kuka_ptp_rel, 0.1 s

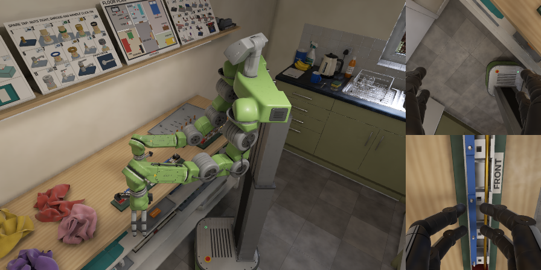R joints -22 23 19 61 134 129 16, 560 -1 937, 1 0 -100, -76 65 -1, 18, tips 18 -17 147, 18 17 147, -18 17 147, -18 -17 147. L joints 29 2 93 23 73 -163 134, 480 423 1146, 0 0 -100, 0 -100 0, 126, tips 18 74 147, 18 -74 147, -18 -74 147, -18 74 147. Torso joints 820. Base. Camera 311 1092 2068, -6 -80 -60, -100 4 5

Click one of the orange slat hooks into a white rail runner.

R: PTP_REL {A1 0.76, A2 -1.80, A3 2.16, A4 1.22, A5 -1.90, A6 2.81, A7 -2.68}
R: GRIP(17.9)
L: PTP_REL {A1 -0.01, A2 -0.03, A3 0.06, A4 -0.01, A5 0.01, A6 -0.01, A7 0.02}
